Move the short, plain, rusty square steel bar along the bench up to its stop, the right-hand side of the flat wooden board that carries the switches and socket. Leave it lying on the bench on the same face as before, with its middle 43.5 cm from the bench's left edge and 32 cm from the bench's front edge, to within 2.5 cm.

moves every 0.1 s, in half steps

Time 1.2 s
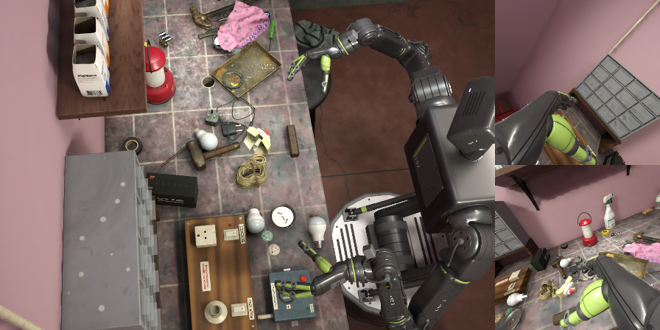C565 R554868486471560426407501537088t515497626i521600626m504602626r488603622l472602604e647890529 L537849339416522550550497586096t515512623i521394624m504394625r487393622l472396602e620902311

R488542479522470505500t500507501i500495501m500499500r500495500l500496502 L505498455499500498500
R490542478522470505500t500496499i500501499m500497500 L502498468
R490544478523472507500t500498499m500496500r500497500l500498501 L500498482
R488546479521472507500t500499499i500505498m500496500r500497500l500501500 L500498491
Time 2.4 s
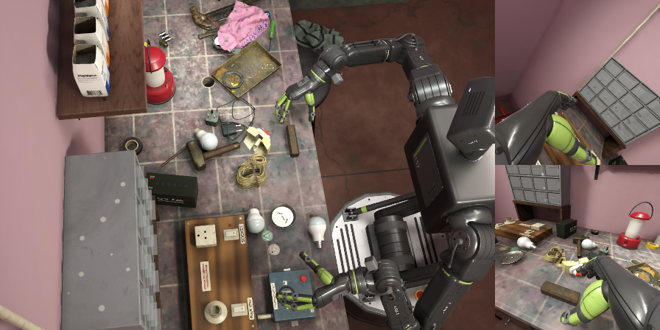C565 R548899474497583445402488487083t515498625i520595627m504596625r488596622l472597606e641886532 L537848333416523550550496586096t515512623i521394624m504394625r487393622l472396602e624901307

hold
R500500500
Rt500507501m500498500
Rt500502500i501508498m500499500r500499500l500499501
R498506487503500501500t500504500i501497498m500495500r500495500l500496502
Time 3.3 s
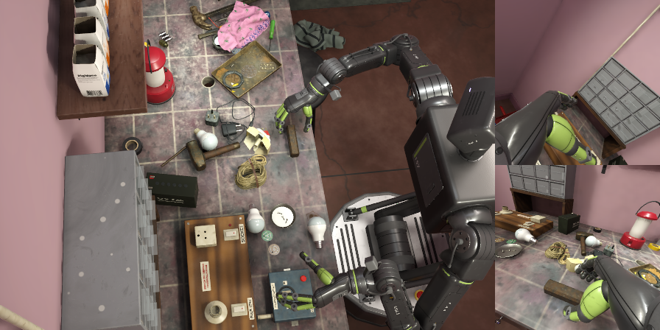C565 R547905468496588452401488487066t515508625i521591625m504586625r488586622l473587610e636886532 L537848333416523550550496586096t515512623i521394624m504394625r487393622l472396602e624901307

R496546469t500503500i500489500
R498538481t500502500i500495500l500501498
R499528489t500503500m500498500l499501499
R500514496t501515498i500493499m500495499
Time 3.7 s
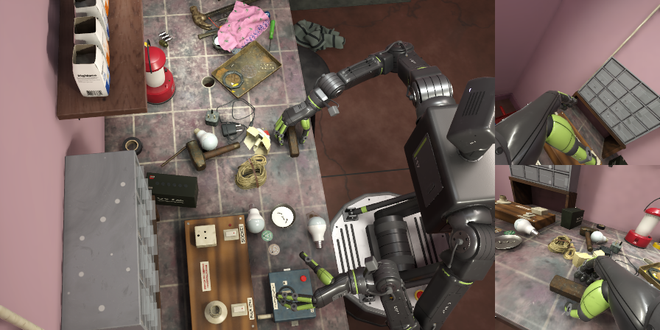C565 R546914462494590456402488488050t516514625i521579625m504579625r488579622l473582609e635891528 L537848333416523550550496586096t515512623i521394624m504394625r487393622l472396602e624901307

Rt499505500i500496500m500498500l500499500
Rt499509499i500495500m500498500
Rt499493501i500504501m500503501
Rt499491500
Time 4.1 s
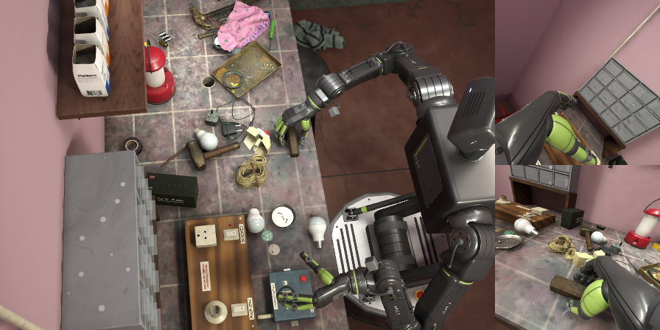C565 R546915462493590457402487488038t516522624i521574625m504576625r488579621l473581609e635892528 L537848333416523550550496586096t515512623i521394624m504394625r487393622l472396602e624901307

Rt499490500i500504500r499499501
Rt498495501i500498500m500498500l500499500 L500500500
R504506498t499506499i500495499m500497499r499495500l500495500
R504502498t500524495i499487498m500493498r500493500l500493500
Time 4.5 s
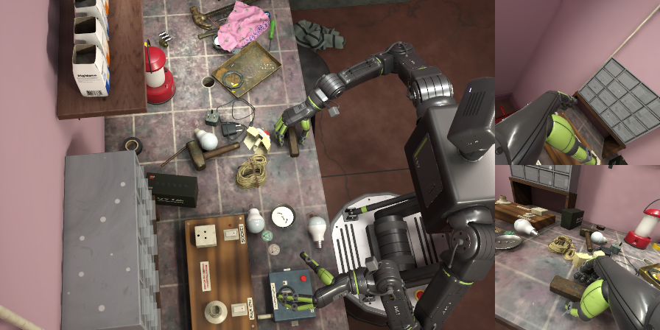C565 R545915462493590457402487488043t516518624i521575625m504576625r488579622l473579609e635892528 L537848333416523550550496586096t515512623i521394624m504394625r487393622l472396602e625902307

R502500499t503538487i499481495m500490497l500494500
Rt504537485i499481495m500490497r500493500l500496500
Rt503530487i500479494m500490498r500493500l500496500
Ri500477493r499491500l500496500
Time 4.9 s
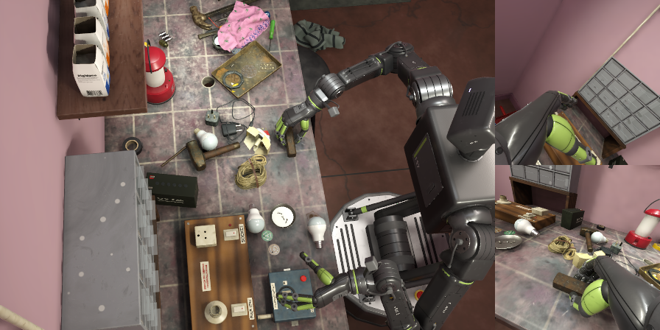C565 R545914462493590457402487488022t515533621i520571625m504570624r488574622l472573609e635892528 L537848333416523550550496586096t515512623i521394624m504394625r487393622l472396602e625902307

R502492499t504529487i500475492m500489497r499491500l500495500
R502478499t505532486i499475492m501488497l500495500
R499460498t505534485r500495498l500498500
R496442495t505535483r501495498l501498500
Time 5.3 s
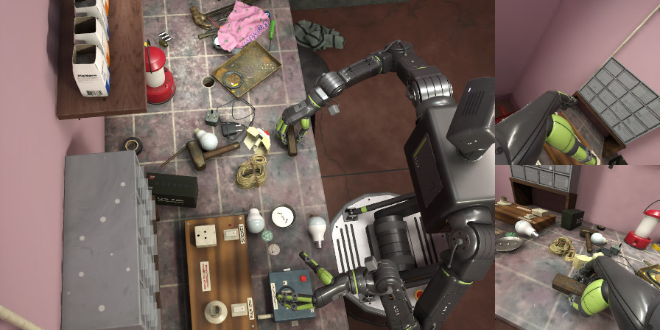C565 R546911462494590457402488488022t515531623i521568625m504568625r487567622l472568609e633890529 L537848333416523550550496586096t515512623i521394624m504394625r487393622l472396602e624902307

R496440497
R499452498r500498499l500498500
R500472500
hold
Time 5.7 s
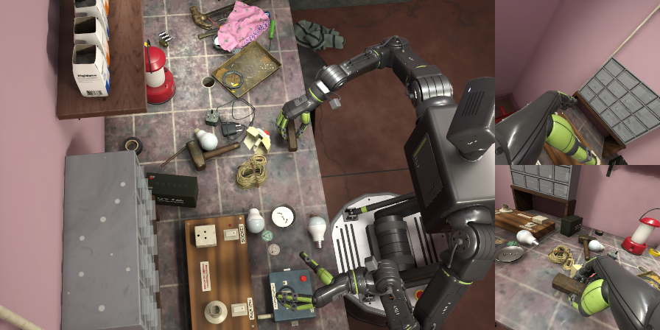C565 R545903462494590457401488488022t516531623i521568625m505568625r487567621l473567609e629887531 L537848333416523550550496586096t515512623i521394624m504394625r487393622l472396602e624902307

R500492500l500498500
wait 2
R502494499
hold
R503492496
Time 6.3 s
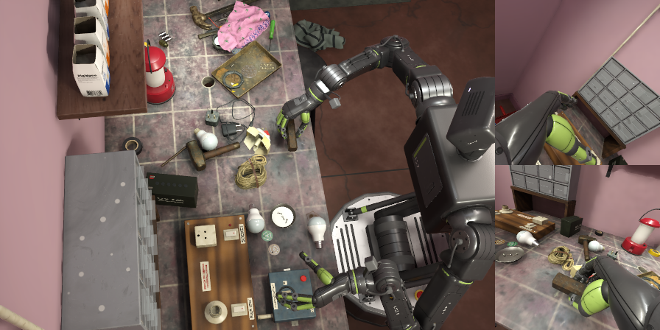C565 R545902462494590456401488488022t516531623i521568625m505568625r487567621l472566610e629887531 L537848333416523550550496586096t515512623i521394624m504394625r487393622l472396602e625902307

hold
hold
R500492500
R495484494500504500500
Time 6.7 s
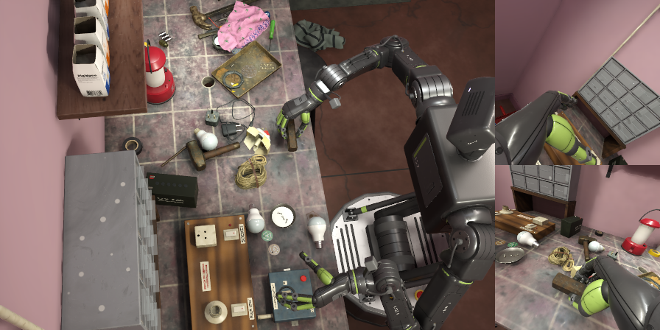C565 R545901461494590456401488488022t516531623i521568625m505567625r487567621l472566610e629887531 L537848333416523550550496586096t515512623i521394624m504394625r487393622l472396602e625902307

R489476486500510500500
R482470476500518500500
R476470469502524499500m500490496r501499500
R470472466500530500500
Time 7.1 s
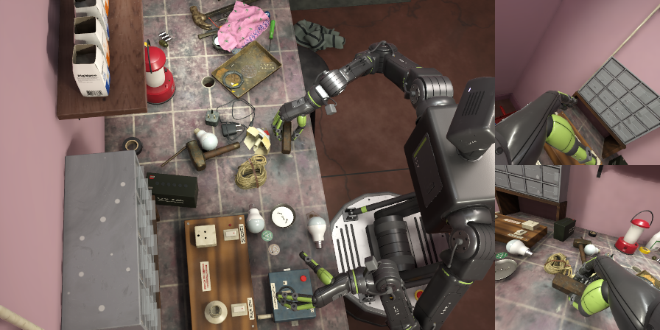C565 R541897457489590458401488500022t516531623i521568625m505567625r487567621l472566610e620890527 L537848333416523550550496586096t515512623i521394624m504394625r487393622l472396602e624902307

R468474462500534500500
R468478460500538500500
R468482460501538502500
R470486461500536500500
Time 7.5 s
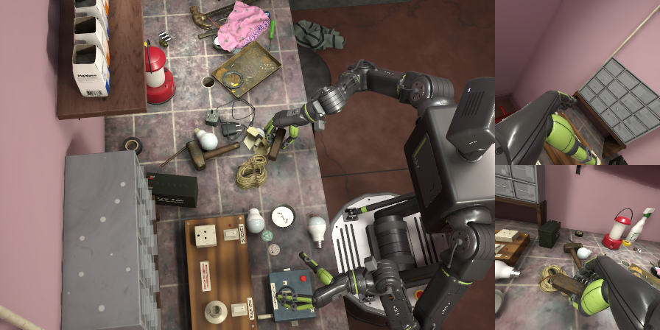C565 R532894448477590463406488531022t516531623i521568625m504567625r488567621l472566610e604897513 L537849333416523550550496586096t515512623i521394624m504394625r487393622l472396602e624901307

R471486463502536499500
R472488465502538499500
R473490466501538502500
R472492465501536502500
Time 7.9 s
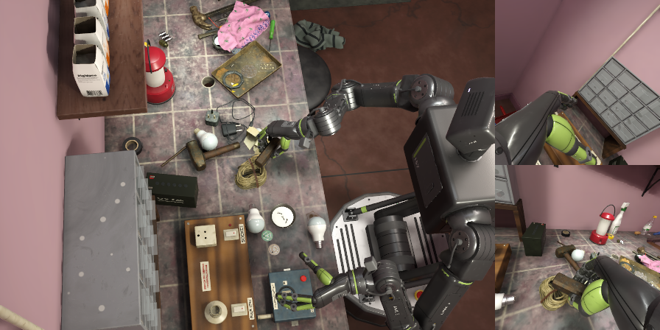C565 R525893441467590471418489556022t516531623i521568625m504567625r488567621l472566610e591900496 L537849333416523550550496586096t515512623i521394624m504394625r487393622l472396602e624902307

R473492466500534500500
R480492472500528500500t503535483l501499499
R486494480500522500500e475490461
R487492482501518502500e485500456
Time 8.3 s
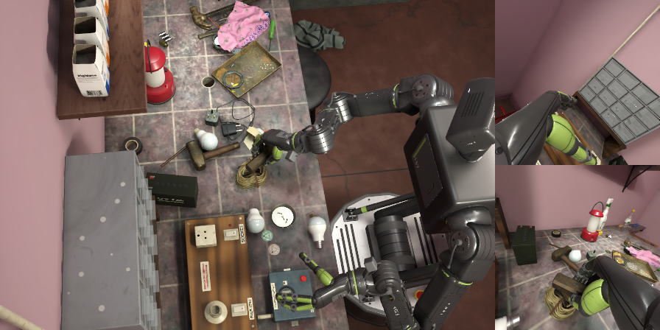C565 R520893436463590477430489570022t516531623i521568625m504567625r488567621l473566609e584899483 L537849332416523550550496586096t515512623i521394624m504394625r487393622l472396602e625901307

R487488482500516504500e520542393
R484494481500522500500e532550365
R480504476501532497500e511514388
R471500467502536499500e492486410
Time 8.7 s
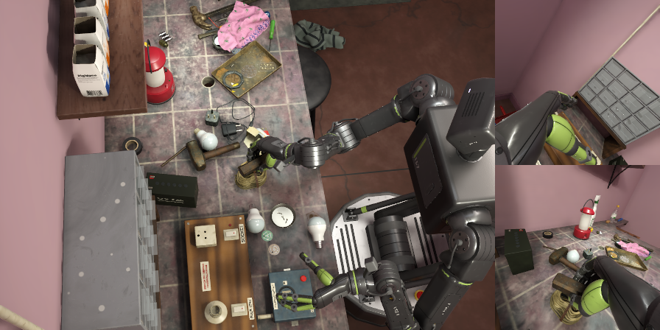C565 R515893430459590485446489583022t515531623i521568625m504568625r488568621l473566609e587905460 L537849332416523550550496586096t515512623i521394624m504394625r487393622l472396602e624902307

R467498465500538500500e489476412
R467498463500538500500e488468415
R466500461501536502500
R462502458501536502500
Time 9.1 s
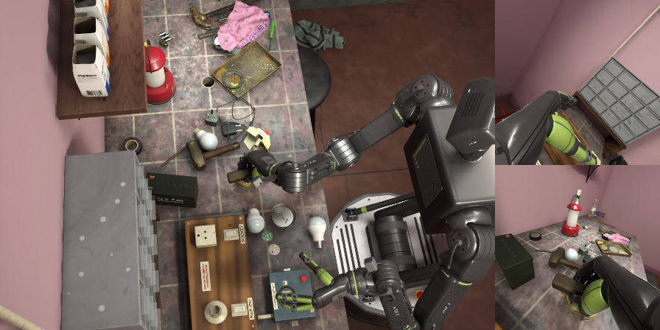C565 R507895422457590497471489595022t515531623i521568625m504568625r488568621l473566609e584899443 L537849332416523550550496586096t515512623i521394624m504394625r487393622l472396602e625901307

R462504458500536500500
R462506458500526500500e469436455
R462508458501512502500e466438476
R467508467e473448486
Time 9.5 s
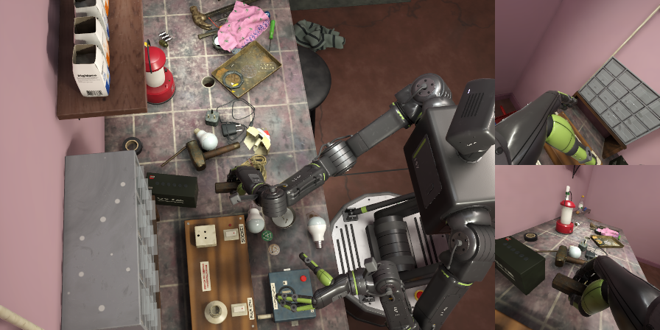C565 R498898413457590505488488599022t515531623i521568625m504567625r488568621l473566609e578885432 L537849332416523550550496586096t515512623i521394624m504394625r487393622l472396602e624902307

R477504475498500501500e483460488
R489500487e490476494
R498494496
Rt504536482i500476491m500489495r500499500l500499500
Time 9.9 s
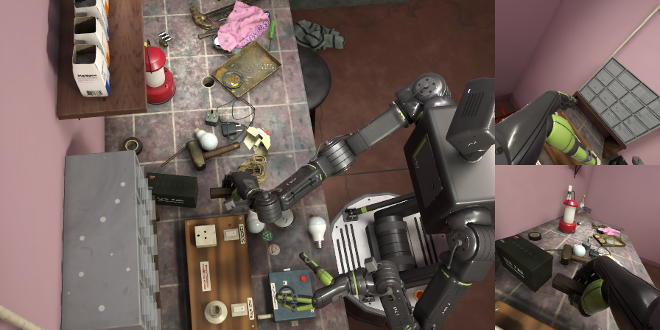C565 R495899410457590505488489599022t515531623i521568625m504567625r488568621l473566609e575880431 L537849332416523550550496586096t515512623i521394624m504394625r487393622l472396602e625901307

hold
hold
hold
hold
R503494505
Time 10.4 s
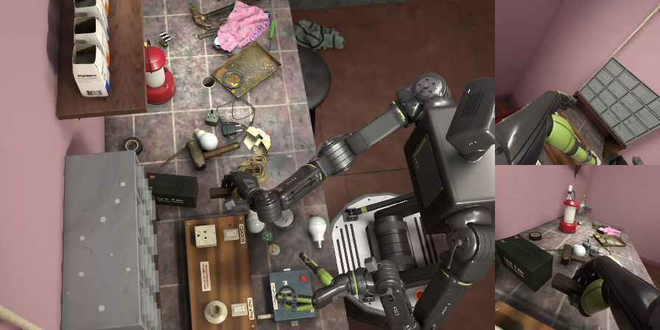C565 R495899410457590504487489599022t515531623i522568625m504567624r488568622l473567609e575880431 L537849332416523550550496586096t515512623i521394624m504394625r487393622l472396602e625901307

hold
hold
hold
R497506504500502500500
